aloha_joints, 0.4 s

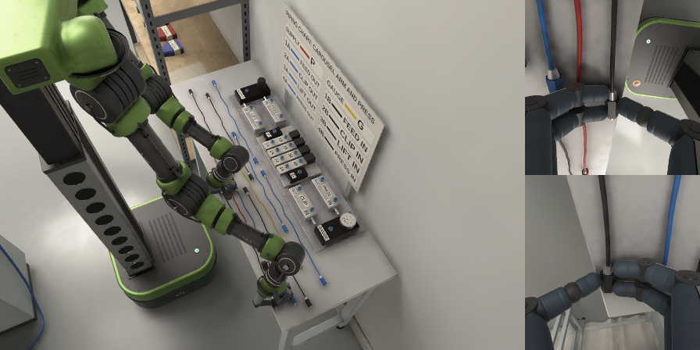R joints 54 17 65 -34 -98 -47, 305 -646 802, 6 -19 -98, 100 -5 7, 11, tips 0 -20 130, 12 9 130, -12 7 131. L joints -58 27 49 26 -103 63, 302 -189 803, 6 18 -98, -100 -1 -7, 7, tips 0 12 129, 12 -12 131, -12 -12 131. Torso joints 722. Base. Camera 108 -947 2105, 24 49 -84, 90 -43 0
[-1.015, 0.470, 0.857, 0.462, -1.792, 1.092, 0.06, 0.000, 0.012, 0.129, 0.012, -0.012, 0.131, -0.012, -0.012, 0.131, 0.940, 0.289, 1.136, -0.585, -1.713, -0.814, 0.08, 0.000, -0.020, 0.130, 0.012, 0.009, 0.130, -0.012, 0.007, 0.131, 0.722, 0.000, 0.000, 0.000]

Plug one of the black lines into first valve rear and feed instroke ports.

[-1.074, 0.387, 1.105, 0.376, -1.843, 1.208, 0.00, 0.000, 0.008, 0.127, 0.012, -0.008, 0.129, -0.012, -0.008, 0.129, 0.987, 0.198, 1.375, -0.488, -1.738, -0.894, 0.00, 0.000, 0.001, 0.117, 0.012, -0.006, 0.121, -0.012, -0.006, 0.122, 0.722, 0.000, 0.000, 0.000]
